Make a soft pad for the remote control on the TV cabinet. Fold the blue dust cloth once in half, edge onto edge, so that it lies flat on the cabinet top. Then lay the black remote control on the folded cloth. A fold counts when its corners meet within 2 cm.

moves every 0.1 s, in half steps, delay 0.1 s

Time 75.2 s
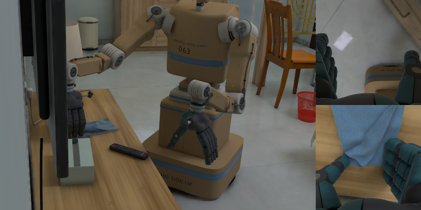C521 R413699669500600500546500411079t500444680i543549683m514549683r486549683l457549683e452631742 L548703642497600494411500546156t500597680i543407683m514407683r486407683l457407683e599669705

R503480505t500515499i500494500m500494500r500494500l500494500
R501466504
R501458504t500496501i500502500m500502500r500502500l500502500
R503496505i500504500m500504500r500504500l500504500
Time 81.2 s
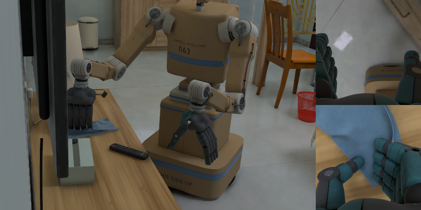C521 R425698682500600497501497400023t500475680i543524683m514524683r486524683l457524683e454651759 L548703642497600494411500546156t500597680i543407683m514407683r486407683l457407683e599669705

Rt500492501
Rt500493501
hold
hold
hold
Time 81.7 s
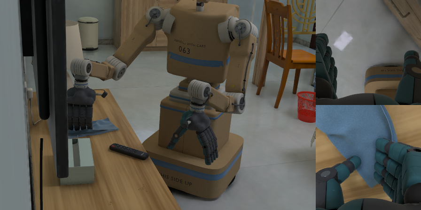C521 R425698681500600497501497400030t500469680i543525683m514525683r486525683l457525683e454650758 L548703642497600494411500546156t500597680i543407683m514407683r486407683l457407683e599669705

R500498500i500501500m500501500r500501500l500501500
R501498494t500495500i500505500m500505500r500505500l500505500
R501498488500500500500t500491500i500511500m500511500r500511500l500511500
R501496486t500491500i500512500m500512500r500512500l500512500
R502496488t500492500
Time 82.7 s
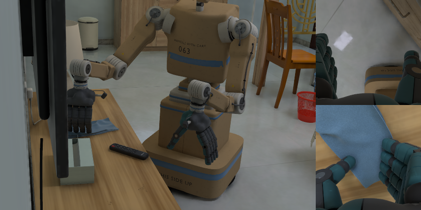C521 R425698678500600497501497400055t500457680i543538684m514538684r486538684l457538684e455648755 L548703642497600494411500546156t500597680i543407683m514407683r486407683l457407683e599669705

R501498494t500487500i500511500m500511500r500511500l500511500
R502498488t500482500i500512500m500512500r500512500l500512500
R503498486502500500500t500483500i500509500m500509500r500509500l500509500
R500498490t500487499
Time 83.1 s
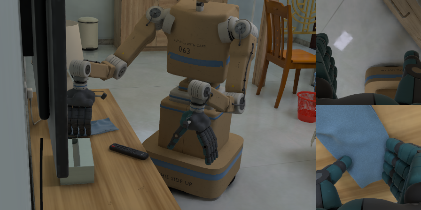C521 R425698676500600498501498400079t500444680i543549684m514549684r486549684l457549684e456646752 L548703642497600494411500546156t500597680i543407683m514407683r486407683l457407683e599669705

R501496496
Rt500493499i500500499m500500499r500501500l500501500
Rt500504500i500498500m500498500r500498500l500498500
Rt500510501i500497500m500497500r500497500l500497500
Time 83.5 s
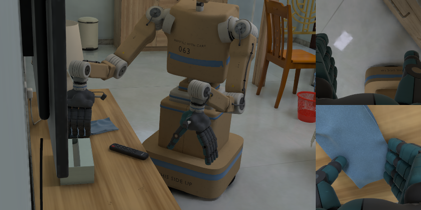C521 R425698675500600498501498400088t500437679i543551683m514551683r486551683l457551683e456646752 L548703642497600494411500546156t500597680i543407683m514407683r486407683l457407683e599669705

Rt500516500i500495500m500495500r500495500l500495500
hold
Ri500496500m500496500r500496500l500496500
Rt500505500i500496500m500496500r500496500l500496500
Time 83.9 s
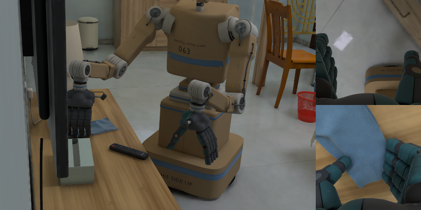C521 R425698675500600498501498400070t500450680i543546683m514546683r486546683l457546683e456646752 L548703642497600494411500546156t500597680i543407683m514407683r486407683l457407683e599669705

Ri500496500m500496500r500496500l500496500
Ri500496500m500496500r500496500l500496500
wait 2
Ri500498500m500498500r500498500l500498500
hold
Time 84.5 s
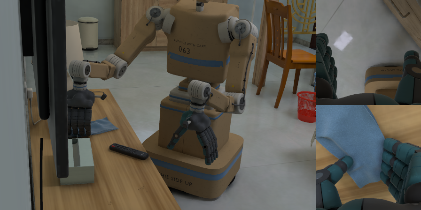C521 R425698675500600498501498400063t500452680i543541684m514541684r486541684l457541684e456646752 L548703642497600494411500546156t500597680i543407683m514407683r486407683l457407683e599669705

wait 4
R502496500t500500501
R501496494t500495501i500506501m500506501r500506501l500506501
R501496486t500485501i500517501m500517501r500517501l500517501
R502496482t500480500i500524500m500524500r500524500l500524500
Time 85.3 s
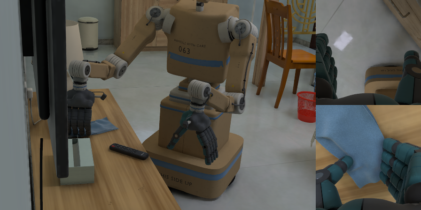C521 R425698674500600498501498400064t500451680i543541684m514541684r486541684l457541684e456645751 L548703642497600494411500546156t500597680i543407683m514407683r486407683l457407683e599669705

R503496484t500481500i500520499m500520499r500522499l500521499
R504496493t500483499i500512499m500512499r500515499
Rt500487498r500506499
Rt500493499l500502500
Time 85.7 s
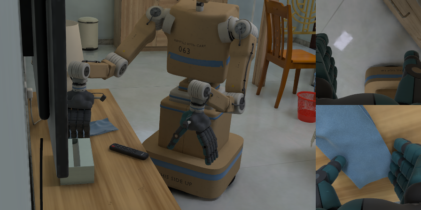C521 R425698671500600498501498400108t500431681i543565684m514565684r486565684l457565684e457643748 L548703642497600494411500546156t500597680i543407683m514407683r486407683l457407683e599669705

Rt500500499r500501500
R502494502t500503500
R502480502t500504501i500499500m500499500r500499500l500499500
R504462503t500505501i500498500m500498500r500498500l500498500
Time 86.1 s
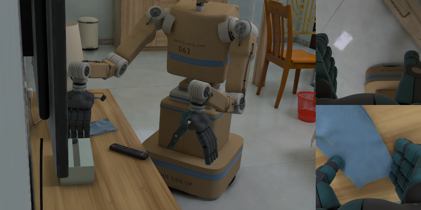C521 R425698671500600498501498400112t500429680i543566684m514566684r486566684l457566684e456643748 L548703642497600494411500546156t500597680i543407683m514407683r486407683l457407683e599669705

R509450506
R514446511t500501500i500501500m500501500r500501500l500501500
R518454512t500499500
R516464512
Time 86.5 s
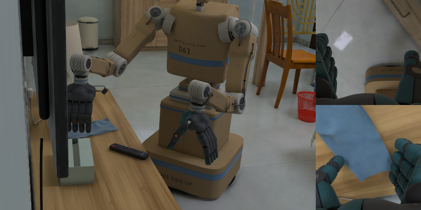C521 R427688672499600498501498400108t500432681i543565684m514565684r486565684l457565684e455643749 L548703642497600494411500546156t500597680i543407683m514407683r486407683l457407683e599669705

R511480508
hold
hold
hold
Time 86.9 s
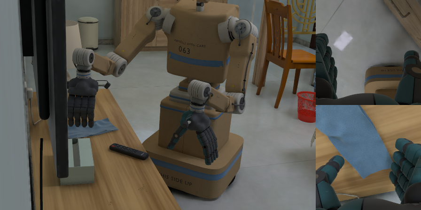C521 R429685673500600498501498400109t500431681i543566684m514566684r486566684l457566684e455643749 L548703642497600494411500546156t500597680i543407683m514407683r486407683l457407683e599669705

R519480490489506506500t500502500i500498500m500498500r500498500l500498500
R538464475478512510500t500508500i500492500m500492500r500492500l500492500
R555452461476516509500t500511500i500488500m500488500r500488500l500488500
R568446447478518506500t500511500i500488500m500488500r500488500l500488500
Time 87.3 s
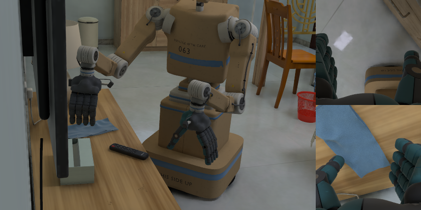C521 R434680669495599487495487401102t500434681i543562684m514562684r486562684l457562684e459647749 L548703642497600494411500546156t500597680i543407683m514407683r486407683l457407683e599669705

R576446440481518502500t500511500i500488500m500488500r500488500l500488500
R578452439484518499500t500500499i500500499m500500499r500500499l500500499
R579460435493520492500t500506500i500498500m500498500r500498500l500498500
R581468433505522487500t500502500i500498500m500498500r500498500l500498500
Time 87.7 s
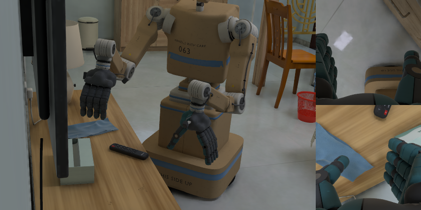C521 R448670657491597476483475405083t500443681i543551684m514551684r486551684l457551684e468646743 L548703642497600494411500546156t500597680i543407683m514407683r486407683l457407683e598669705

R582474431509522488500t500505500i500495500m500495500r500495500l500495500
R582480431508520489500t500505500i500496500m500496500r500496500l500496500
R581482433508520491500t500505500i500497500m500497500r500497500l500497500
R579484437506520493500t500506500i500497500m500497500r500497500l500497500
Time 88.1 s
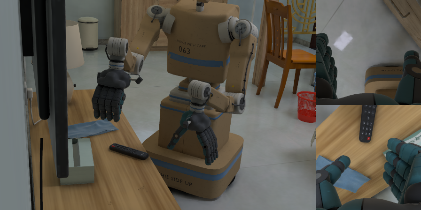C521 R466665641496598483465483408077t500446680i543549683m514549683r486549683l457549683e479631727 L548703642497600494411500546156t500597680i543407683m514407683r486407683l457407683e598669705

R566486449501516496500t500502500i500499500m500499500r500499500l500499500
R548490465498510498500t500504500i500498500m500498500r500498500l500498500
R524494485t500501500i500501500m500501500r500501500l500501500
R506496499496502499500t500500499i500501500m500501500r500501500l500501500
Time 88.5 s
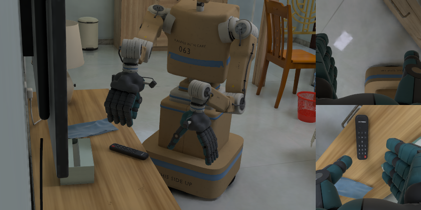C521 R481663628498599488453488413072t500450680i543547683m514547683r486547683l457547683e489614718 L549703642497600494411500546156t500597680i543407683m514407683r486407683l457407683e598669705

Rt500499500i500501500m500501500r500501500l500501500
hold
R499498506 L500498502
R499510506e497498495 L500508502e497508495
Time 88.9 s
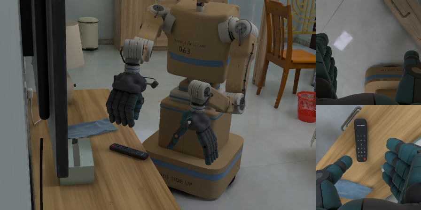C521 R482663628498599486452487413072t500450680i543548683m514548683r486548683l457548683e489614718 L549703642497600494411500546156t500597680i543407683m514407683r486407683l457407683e599669705

R499528506500500498500e496520491 L501524504e497526493
R499546504e494542491 L501542504502500498500e500542492
R499552504e496554491 L500554502e499548494
R501544504e496552491 L502556502e501548496
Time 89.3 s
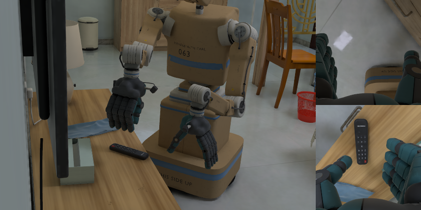C521 R482670628499599487452488413072t500449680i543548683m514548683r486548683l457548683e488621717 L549709643497600495411500546156t500597680i543407683m514407683r486407683l457407683e599675705

R501538504e496546489 L504558509502500498500e500548498
R499534504e496544489 L506562511505500497500e500546498
R499534504e496544489 L504562511507500497500e498546498
R499530504e495542487 L504558511505500497500e499546496
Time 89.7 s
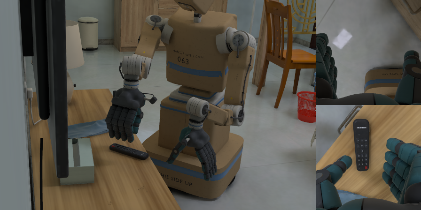C521 R482680628499599487452488413072t500449680i543548683m514548683r486548683l457548683e487635716 L549724644498600497411500546156t500597680i543407683m514407683r486407683l457407683e599686706

R501524504e495542487 L506554511505500497500e499546496
R500512502e495538485 L504538511e500544492
R500498502500500502500 L501514504
hold
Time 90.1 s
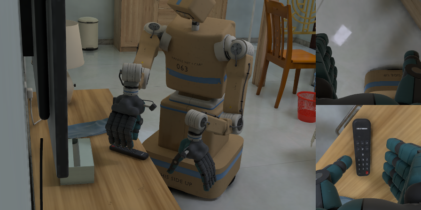C521 R481686628499599486452487413072t500449680i543548683m514548683r486548683l457548683e486647714 L551736646500600501411500546156t500597680i543407683m514407683r486407683l457407683e600696706

hold
R501502504
hold
R499502504502498498500
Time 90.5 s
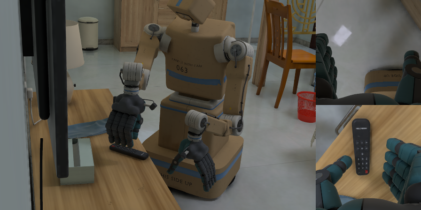C521 R482686628498599486452487413072t500449680i543548683m514548683r486548683l457548683e487647714 L550736646500600501411500546156t500597680i543407683m514407683r486407683l457407683e600697706

R500518508511498498500
R502536511519498498500
R504542511517500497500
R502536511508500500500
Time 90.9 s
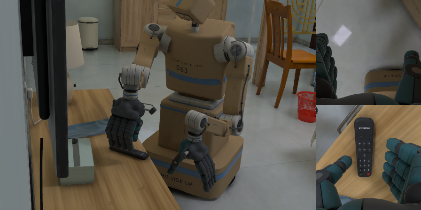C521 R482690628499600495453495412072t500449680i543548683m514548683r486548683l457548683e487643712 L550736646500600501411500546156t500597680i543407683m514407683r486407683l457407683e600697706

R502528509
R501520506500500500500
R499510506
hold
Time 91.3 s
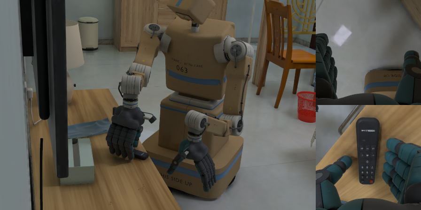C521 R482698629500600499453499412072t500449680i543548683m514548683r486548683l457548683e488643712 L550736646500600501411500546156t500597680i543407683m514407683r486407683l457407683e600697706

hold
hold
R501498504
hold
hold
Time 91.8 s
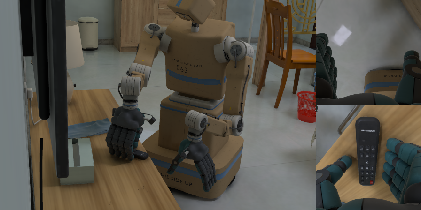C521 R482699629500600499453499412072t500449680i543548683m514548683r486548683l457548683e488643712 L550736646500600501411500546156t500597680i543407683m514407683r486407683l457407683e600697706

R501498506
hold
hold
Rt500501500i500499500m500499500r500499500l500499500
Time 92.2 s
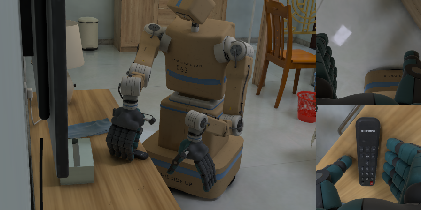C521 R482699629500600499453499412072t500449680i543548683m514548683r486548683l457548683e488643712 L550736646500600501411500546156t500597680i543407683m514407683r486407683l457407683e600697706

R499496504t500505500i500495500m500495500r500495500l500495500
hold
Rt500505500i500495500m500495500r500495500l500495500
Rt500505500i500495500m500495500r500495500l500495500
Rt500505500i500495500m500495500r500495500l500495500
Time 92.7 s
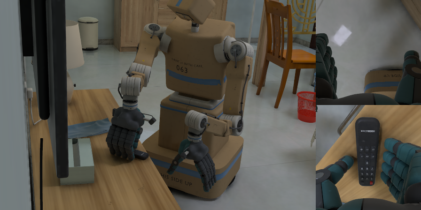C521 R482699629500600499453499412063t500454680i543542684m514542684r486542684l457542684e488643712 L550736646500600501411500546156t500597680i543407683m514407683r486407683l457407683e600697706

Rt500505500i500495500m500495500r500495500l500495500
Rt500505500i500495500m500495500r500495500l500495500
Rt500505500i500495500m500495500r500495500l500495500
Rt500505500i500495500m500495500r500495500l500495500
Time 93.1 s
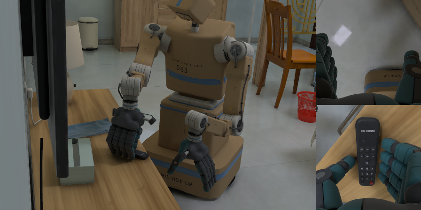C521 R482699629500600499453499412054t500457681i543537684m514537684r486537684l457537684e488643712 L550736646500600501411500546156t500597680i543407683m514407683r486407683l457407683e600697706

Rt500505500i500495500m500495500r500495500l500495500
Rt500505500i500495500m500495500r500495500l500495500
Rt500506500i500495500m500495500r500495500l500495500
Ri500495500m500495500r500495500l500495500
Rt500501500i500499500m500495500r500495500l500495500
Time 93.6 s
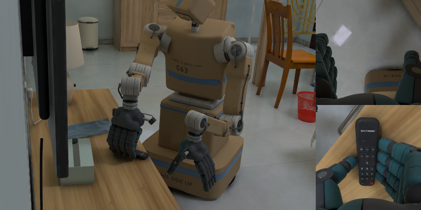C521 R482699629500600499453499412043t500462681i543530684m514530684r486530684l457530684e488642712 L550736646500600501411500546156t500597680i543407683m514407683r486407683l457407683e600697706

Rt500504499i500499500m500499500r500499500l500499500
Rt500509498i500498499m500498499r500498499l500498499
R501498506t500515496i500496498m500496498r500496498l500496498
Rt500515496i500495498m500495498r500495498l500495498
Rt500515496i500494498m500494498r500494498l500494498
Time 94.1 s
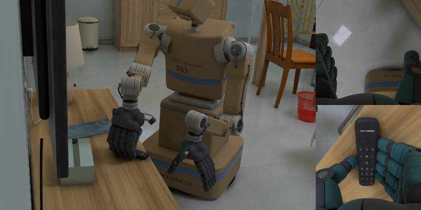C521 R482699629500600499453499412040t500463680i543529683m514529683r486529683l457529683e488643712 L550736646500600501411500546156t500597680i543407683m514407683r486407683l457407683e600697706

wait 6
R499498504
hold
hold
R501494506
R501480513498500500500
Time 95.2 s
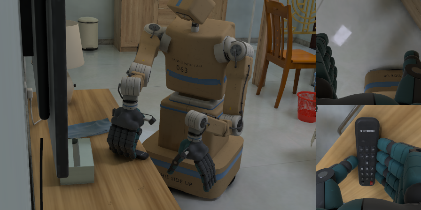C521 R482699629500600499453499412039t500464680i543529683m514529683r486529683l457529683e488643712 L550736646500600501411500546156t500597680i543407683m514407683r486407683l457407683e600697706

R504468521494500501500
R504468529487498501500
R505480534483498503500
R502488527487500501500
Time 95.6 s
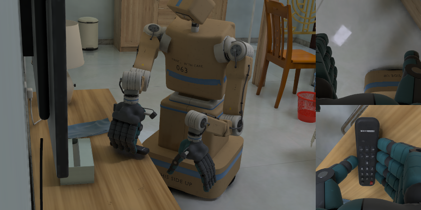C521 R483694633499600494453494412039t500464680i543529683m514529683r486529683l457529683e487652716 L550736646500600501411500546156t500597680i543407683m514407683r486407683l457407683e600697706

R503494513496500501500
hold
hold
hold
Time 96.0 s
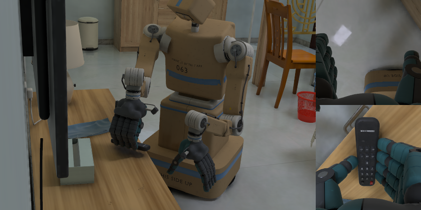C521 R483693636498599487453488412039t500464680i543529683m514529683r486529683l457529683e488659720 L551736646500600501411500546156t500597680i543407683m514407683r486407683l457407683e600697706

hold
hold
R497496504
hold
R499496504
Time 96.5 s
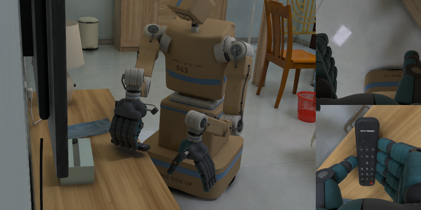C521 R483693636498599488453488412039t500464680i543529683m514529683r486529683l457529683e488659719 L550736646500600501411500546156t500597680i543407683m514407683r486407683l457407683e600697706

hold
hold
R500494502 L500492502
R500480502498500500500e496480499 L500482500e497484495
R500462502e498458502 L498464498e497464495
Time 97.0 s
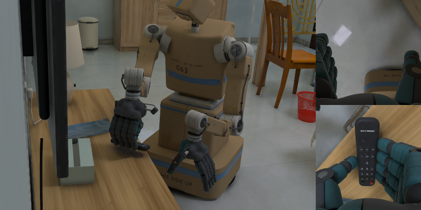C521 R483692636498599488453488412039t500464680i543529683m514529683r486529683l457529683e488659719 L550736646500600501411500546156t500597680i543407683m514407683r486407683l457407683e600697706

R500446502e500438502 L498448500e495450497
R499442504e500432502 L500442502e495448497
R499446504e500434502 L500448502500500500500e496450499
R499456504e501440504 L500458502e496452501
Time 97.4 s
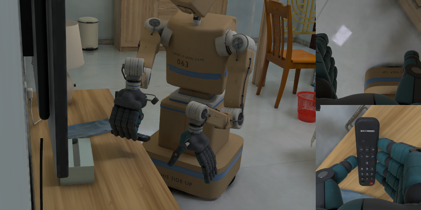C521 R483680636498599487453488412039t500464680i543529683m514529683r486529683l457529683e488645720 L550723645500600500411500546156t500597680i543407683m514407683r486407683l457407683e599685705

R499458504e501440504 L500460502e496452501
R502458502e501440504 L500456502e496452501
R502458502e502440502 L500458502e496452501
R499464504e501442504 L500464502e495454503
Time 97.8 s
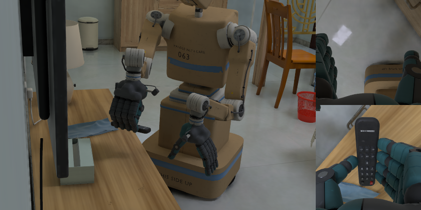C521 R483672636498599487453488412039t500464680i543529683m514529683r486529683l457529683e489636721 L550716646500600500411500546156t500597680i543407683m514407683r486407683l457407683e599678706

R499468504e501442504 L502468502e495454503
R501478504e503446505 L501478504e497456505
R501492504500500500500 L501492504
L501498504500500500500
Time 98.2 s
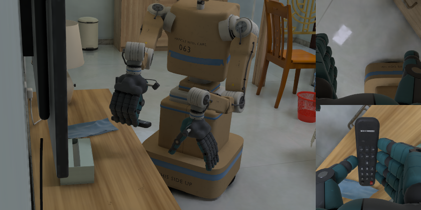C521 R483667636498599487453488412039t500464680i543529683m514529683r486529683l457529683e490624723 L550711646500600500411500546156t500597680i543407683m514407683r486407683l457407683e599668709

R497502504
hold
hold
R484496519500490500500 L500494500
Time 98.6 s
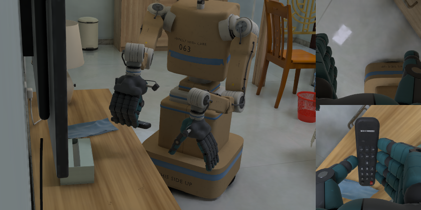C521 R483668636498599488453488412039t500464680i543529683m514529683r486529683l457529683e490625723 L551711646500600501411500546156t500597680i543407683m514407683r486407683l457407683e599668709

R464504533502478500500
R452510543502470500500
R450510545502468500500
R447510548502466502500
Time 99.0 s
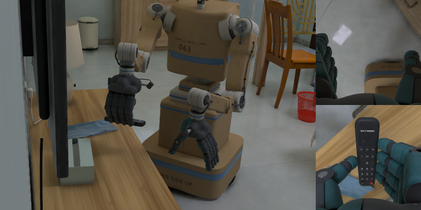C521 R475670643499599488470489405039t500464680i543529683m514529683r486529683l457529683e485630727 L551711646500600501411500546156t500597680i543407683m514407683r486407683l457407683e599668708

R447510548499466504500 L500496502
R447512548492466507500
R447512548488466508500
R447512550490468510500
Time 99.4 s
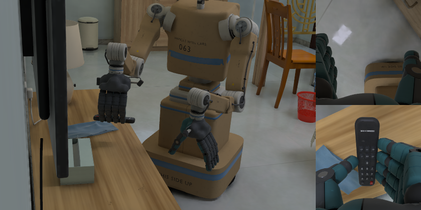C521 R463673653499599483496483401039t500464680i543529683m514529683r486529683l457529683e478640736 L551711646500600501411499546156t500597680i543407683m514407683r486407683l457407683e599668708

R447512548494468511500
R450512545500468510500
R451510541504468509500
R457508538507468508500
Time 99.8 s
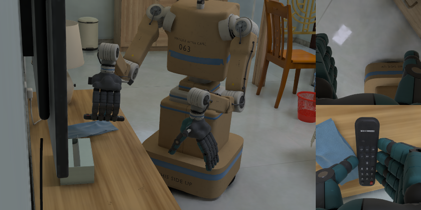C521 R452676663496598479523480405039t500464680i543529683m514529683r486529683l457529683e471649747 L550711646500600501411500546156t500597680i543407683m514407683r486407683l457407683e599668708

R460510536507468508500
R455514540507472508500
R448520544507478506500
R448536544514480501500
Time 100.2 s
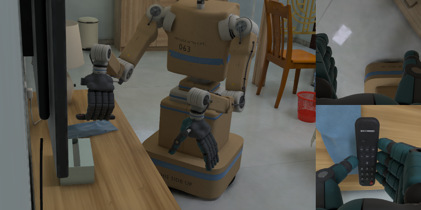C521 R442680672495598482545487412039t500464680i543529683m514529683r486529683l457529683e464651754 L550711646500600501411500546156t500597680i543407683m514407683r486407683l457407683e599668708

R451550541521482496500
R468546526520490494500
R487534512513498495500
R497526504507502495500
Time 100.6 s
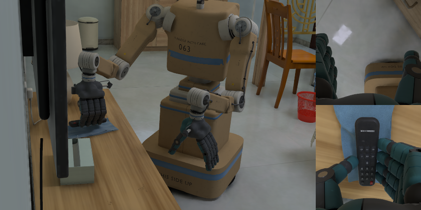C521 R433692679500600496554497416039t500464680i543529683m514529683r486529683l457529683e458649756 L550711646500600501411500546156t500597680i543407683m514407683r486407683l457407683e599668708

R500520500504502499500
R502508500502500500500
hold
hold
